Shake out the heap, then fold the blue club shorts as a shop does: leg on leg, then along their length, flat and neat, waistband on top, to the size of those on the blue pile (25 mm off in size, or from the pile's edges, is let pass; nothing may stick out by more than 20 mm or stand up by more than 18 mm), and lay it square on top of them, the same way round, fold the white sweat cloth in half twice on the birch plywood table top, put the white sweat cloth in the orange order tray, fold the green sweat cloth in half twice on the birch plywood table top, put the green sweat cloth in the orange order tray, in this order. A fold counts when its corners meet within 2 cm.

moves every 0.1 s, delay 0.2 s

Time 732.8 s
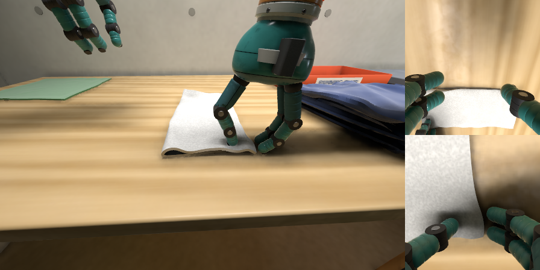C532 R518533299491600500600509497030t500476645i512523646m488523646e598468293 L458499326514599506499494600060t500539646i512462646m488462647e388450282 E500532

hold
R500501500
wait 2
R499501500t500504500i500495500m500496500
R497501500
R496501500t500504500m500496500
Rt500508497i500494498m500494498
R499501500t500517493i500487495m500487495
Rt500520491i500485494m500485494
R500501500t500512496i500491497m500491497
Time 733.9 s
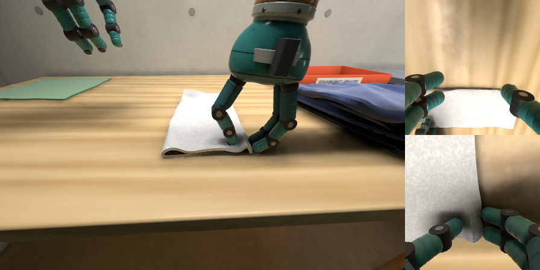C532 R517533299491600500600509497004t500490641i512511644m488512643e597468294 L458499326514599506499494600060t500539646i512462646m488462647e388450282 E500532

Rt500503500i500497500m500497500
Rt500499501i500499501m500500501
Rt500499501m500499501
R498501500t500506498i500493498m500494499
R495501500t500512495i500489496m500489496
Rm500490496
R498502500t500510496i500492497m500492497
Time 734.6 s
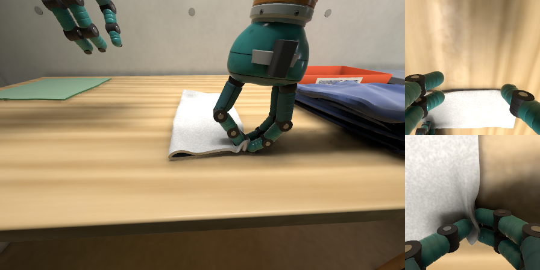C532 R516533299491600500600509497001t500492642i512509644m488510644e596468294 L458499326514599506499494600060t500539646i512462646m488462647e388450282 E500532

Rt500507498i500493498m500493498
Rt500506498i500494498m500494498
Rt500504499i500495499m500495499
Rt500502499i500496499m500496499
Rt500501500i500497499m500498499
Rt500506498i500493498m500494498
Rt500515493i500486494m500486495
Rt500523486i500479489m500480490
Rt500523486m500479490
Rt500523486
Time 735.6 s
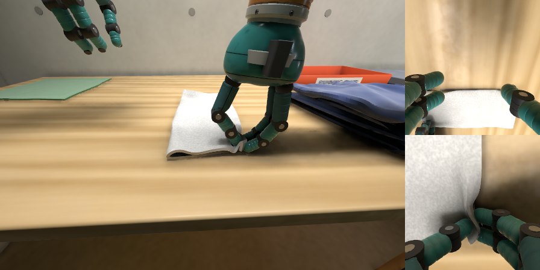C532 R515533299491600500600509497000t500493642i512508645m488508645e595468295 L458499326514599506499494600060t500539646i512462646m488462647e388450282 E500532

R501501500i500480490
R501502500
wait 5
R500498500
R499496500
R498492501500501499500
R497489501
R496488501
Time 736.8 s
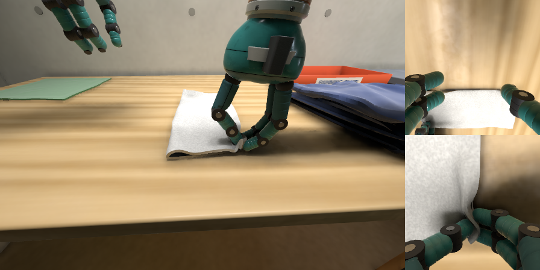C532 R515532299491600500600509497000t500493642i512507645m488508645e594467295 L458499326514599506499494600060t500539646i512462646m488462647e388450282 E500532

R496488500
R495488501
R494489501
R493489501
R492489502
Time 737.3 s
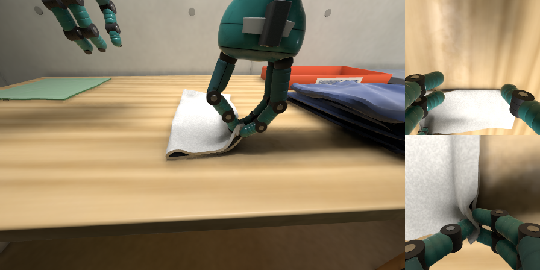C532 R513525299492600500600508496000t500493642i512507645m488508645e592464296 L458499326514599506499494600060t500539646i512462646m488462647e388450282 E500532

R493492502
R495494501
hold
R499499500
hold
